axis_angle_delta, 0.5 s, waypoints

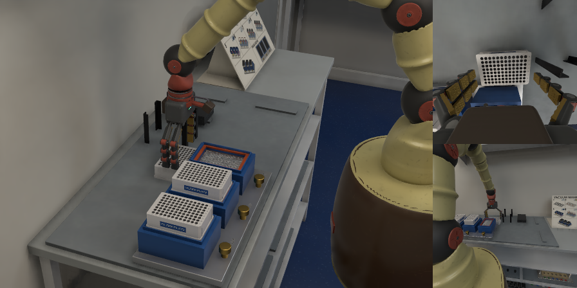R 620 -114 921, -1 1 -100, -25 -97 -1, 132. Base. Camera 443 1133 1752, 5 -84 -53, -100 -8 3

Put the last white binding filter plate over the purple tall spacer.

position: 0.2 0.1 -2.3; rotation: -0.51 -0.86 0.03 1.0
base: 0.0 0.0 0.0
